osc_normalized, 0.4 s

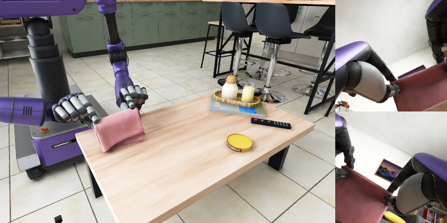R 646 66 120, 94 24 -25, 25 0 97, 0, tips 28 70 215, 28 100 218, 12 78 109, -18 75 98, -39 73 89. L 653 239 140, 97 -24 7, 7 0 -100, 0, tips 28 -66 218, 29 -96 221, 11 -79 110, -18 -75 98, -39 -73 89. Camera 1441 -99 584, -73 49 -48, 55 83 0

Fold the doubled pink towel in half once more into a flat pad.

[0.003, 0.004, 0.001, 0.000, 0.000, 0.000, 1.00, 0.000, 0.000, 0.000, 0.000, 0.000, 0.000, 0.000, 0.000, 0.000, 0.000, 0.000, 0.000, 0.000, 0.000, 0.000, 0.002, 0.000, 0.003, 0.000, 0.000, 0.000, 1.00, 0.000, 0.000, 0.000, 0.000, 0.000, 0.000, 0.000, 0.000, 0.000, 0.000, 0.000, 0.000, 0.000, 0.000, 0.000]
